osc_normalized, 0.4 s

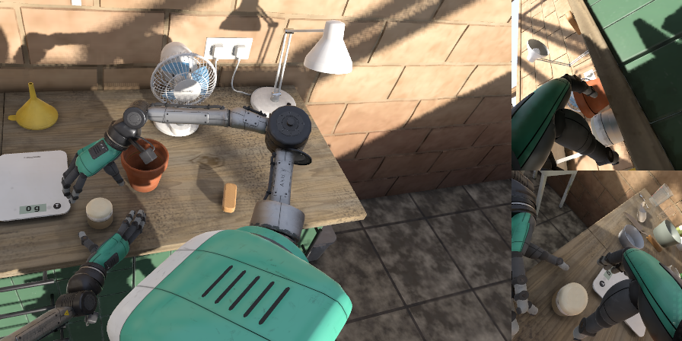R 491 -251 124, 0 0 -100, 50 87 0, 96, tips 15 -12 123, 21 106 124, 4 106 125, -13 107 122, -28 104 102. L 446 -220 34, 80 -57 -19, 57 82 -6, 96, tips 15 6 124, 21 -100 125, 4 -142 112, -16 -136 106, -34 -114 95. Camera 19 245 974, 16 -67 -72, -87 -44 22

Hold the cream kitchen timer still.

[0.000, 0.000, 0.000, 0.000, 0.000, 0.000, -1.00, 0.000, 0.000, 0.000, 0.000, 0.000, 0.000, 0.000, 0.000, 0.000, 0.000, 0.000, 0.000, 0.000, 0.000, 0.000, 0.102, -0.083, -0.039, 0.000, 0.000, 0.000, -0.99, 0.000, 0.000, 0.000, 0.000, 0.000, 0.000, 0.000, 0.000, 0.000, 0.000, 0.000, 0.000, -0.006, -0.016, -0.025]
